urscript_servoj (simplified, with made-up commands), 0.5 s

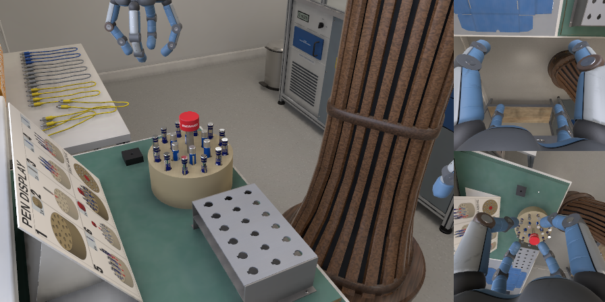R joints 87 95 -78 119 100 -97 -82, 514 -488 1150, 0 1 -100, -43 90 1, 67, tips 0 -43 178, 43 0 178, 0 44 179, -43 0 179. L joints 52 101 -87 98 101 -92 148, 701 292 1150, 0 0 -100, 20 -98 0, 195, tips 0 110 179, 110 0 179, 0 -110 179, -110 0 179. Torso joints 349. Camera 1230 142 1482, -72 -41 -56, -50 87 1
right: servoj([1.5104, 1.6539, -1.3665, 2.0809, 1.7512, -1.6985, -1.4270])
right: rq_move(167)
right: set_thumb([0.000, -0.043, 0.178])
right: set_index([0.043, 0.000, 0.178])
right: set_middle([0.000, 0.044, 0.179])
right: set_ring([-0.043, 0.000, 0.179])
left: servoj([0.9146, 1.7606, -1.5113, 1.7107, 1.7663, -1.5975, 2.5774])
left: rq_move(0)
left: set_thumb([0.000, 0.110, 0.179])
left: set_index([0.110, 0.000, 0.179])
left: set_middle([0.000, -0.110, 0.179])
left: set_ring([-0.110, 0.000, 0.179])
set_torso([0.349])

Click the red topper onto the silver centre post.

right: servoj([1.5212, 1.6639, -1.3719, 2.0733, 1.7504, -1.6947, -1.4448])
right: set_thumb([0.000, -0.043, 0.179])
right: set_middle([0.000, 0.044, 0.178])
right: set_ring([-0.044, 0.000, 0.178])
left: servoj([0.9142, 1.7620, -1.5103, 1.7103, 1.7677, -1.5990, 2.5779])
set_torso([0.348])
